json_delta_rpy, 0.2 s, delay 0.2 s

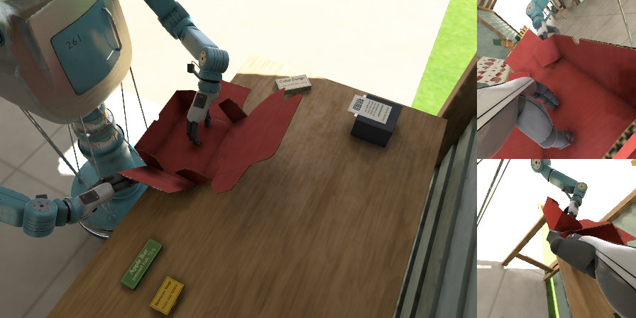R 332 -263 764, 14 32 -94, 39 85 35, 49, tips 62 86 75, 27 143 97, 4 157 98. L 431 40 797, 8 -1 -100, -2 100 -1, 56, tips 14 -13 124, 20 -83 125, 4 -84 125. Base. Camera 857 -576 1689, -26 52 -81, 90 43 0

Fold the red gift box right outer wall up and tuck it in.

{"right": {"position": {"x": 12.0, "y": 1.7, "z": 6.6}, "rotation": {"roll": -1.1, "pitch": 0.2, "yaw": 4.1}, "grip": 0.52, "middle": {"middle_x": -1.5, "middle_y": 0.5, "middle_z": -1.2}}, "left": {"grip": 0.60}}
